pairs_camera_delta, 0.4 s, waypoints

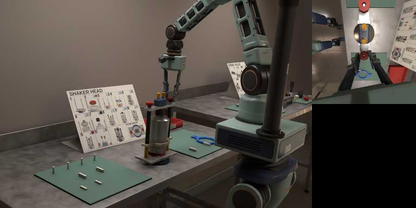R 66 -36 1711, -7 97 22, -91 -15 39, 31. Base. Camera 619, 7 -97 -22

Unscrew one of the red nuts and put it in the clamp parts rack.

position x=+2 y=+1 z=+1 rotation rx=+3.8 ry=-51.0 rz=-11.7 grip=-5 | base forward=+0 left=+0 turn_left=+0.0
